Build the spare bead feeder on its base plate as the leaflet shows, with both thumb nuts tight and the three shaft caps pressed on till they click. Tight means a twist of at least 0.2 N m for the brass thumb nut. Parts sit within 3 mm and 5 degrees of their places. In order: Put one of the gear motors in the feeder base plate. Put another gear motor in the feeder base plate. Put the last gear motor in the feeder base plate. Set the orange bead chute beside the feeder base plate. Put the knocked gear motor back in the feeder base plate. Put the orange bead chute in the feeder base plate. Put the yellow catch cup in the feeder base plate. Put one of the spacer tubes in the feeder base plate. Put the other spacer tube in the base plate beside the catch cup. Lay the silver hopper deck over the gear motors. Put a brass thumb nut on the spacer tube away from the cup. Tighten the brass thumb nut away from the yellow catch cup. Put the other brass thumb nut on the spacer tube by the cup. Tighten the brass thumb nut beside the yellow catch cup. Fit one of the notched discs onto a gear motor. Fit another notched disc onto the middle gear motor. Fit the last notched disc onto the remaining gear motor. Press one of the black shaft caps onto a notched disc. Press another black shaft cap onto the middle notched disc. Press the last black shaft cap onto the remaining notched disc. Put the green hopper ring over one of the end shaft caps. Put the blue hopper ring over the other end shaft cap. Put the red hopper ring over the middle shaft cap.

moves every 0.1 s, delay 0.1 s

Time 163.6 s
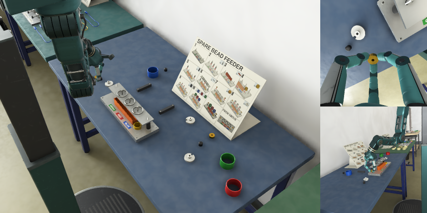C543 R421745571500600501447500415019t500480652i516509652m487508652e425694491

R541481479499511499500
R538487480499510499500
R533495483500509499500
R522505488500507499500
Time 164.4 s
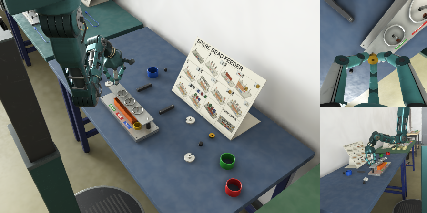C543 R445739558499600500429499430019t500480652i516509652m487507652e430696482

hold
hold
R500500500
R499502500
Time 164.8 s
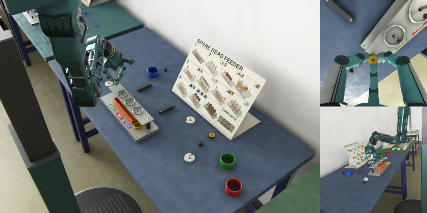C543 R445739558500600500429500430019t500480652i516509652m487507652e430696482

R498504500
R499505500
R500505500
R500505500
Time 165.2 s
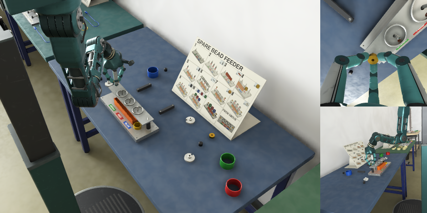C543 R445741558500600500429500430019t500480652i516509652m487507652e430696481

R500504500
R500504500
R500505500
R500505500
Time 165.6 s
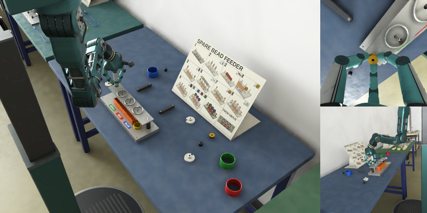C543 R445743558500600500429500430019t500480652i516509652m487507652e430696481

R500504499
hold
hold
R500501500500519500500
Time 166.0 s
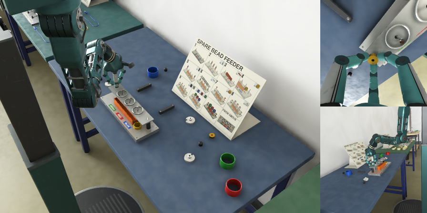C543 R445744558500600500429500430019t500480652i515509652m487508652e430696481

R500501500500539500500
R500501501500547500500
R501501501499547500500
R501501500499547500500i486492492m514491492
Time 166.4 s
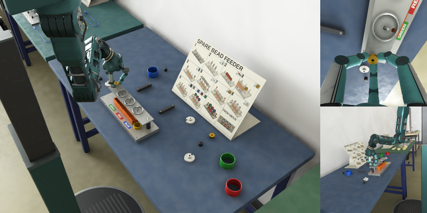C543 R445744559500600501403500476019t500480652i515509652m487507652e429695487

R501501500499544500500
R501501500499527500500
R501501499499510500500
hold
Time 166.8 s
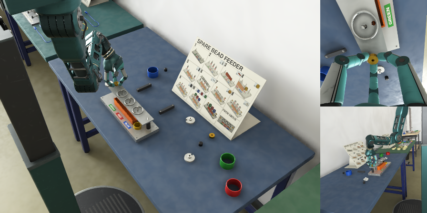C543 R445744559500600500403500526019t500480652i515509652m487507652e429692497

R500501499
Rt500509496i489493494m511493494
Rt500503499i496498499m504498499
R500500499t500499500i501500500m499500500
Rt500499500i501501500
R500500499t500498500i501501500m499501500
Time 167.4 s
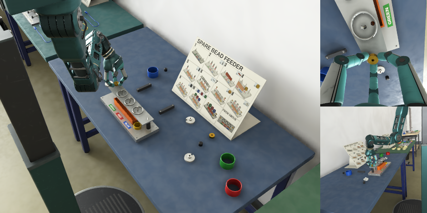C543 R445744559500600500404500527022t500478652i517510652m485509653e429692498

R500498500t500498500i502501500m499501500
R500496500t500495500i505503500m494503500
R500489500m492505499
R500485500t500498500i504502500m494504500
R500489500
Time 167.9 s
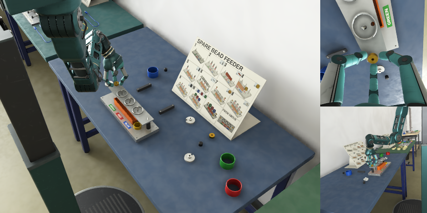C543 R445742559500600500404500526032t500474652i521512652m480511652e429692498

hold
hold
hold
R500500500500477501500t500505500i496498500m504497500
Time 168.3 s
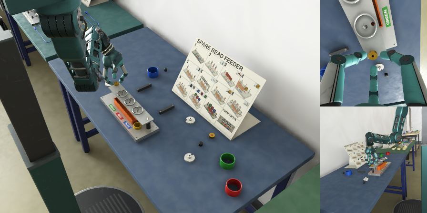C543 R445739559500600500404500526036t500473652i522513652m477513653e429692498

R500500500500454501500
R500500499501445500500t500505500i496498500m505497500
R500499499501445500500t500505500i496498500m505497500
R500500499501445500500t500505500i496498500m505497500
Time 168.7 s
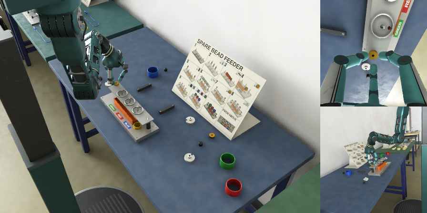C543 R445739559499600499407499464026t500479652i519511652m482511653e429694490

R500500502501449500500t500505500i496498500m505497500
R497500513501468500500t500505500i496497500m505497500
R495500522501488500500t500505500i496497500m505497500
R494504522t500505500i496497500m505497500
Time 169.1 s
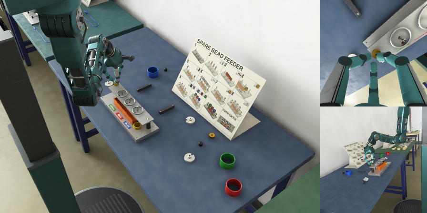C543 R444739562500600499443499418013t500486652i514508653m488507653e430696483

R495507515t500505500i495497500m505497500
R497509507t500505500i495497500m505497499
R501509500t500505500i495497500m505497499
R510506490t500505500i495497500
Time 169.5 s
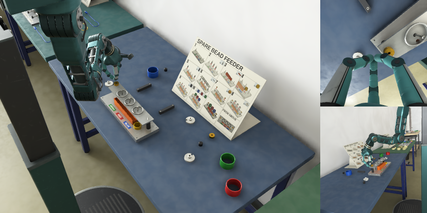C543 R442742568500600499444499417001t500491653i509505653m493504653e430695488

R518503483t500504498i495497497m506497497
R519501483t500514492i484491489m519489488
R515503482t500525484i473485477m531482475
R510503481t500531478i466480467m537478464
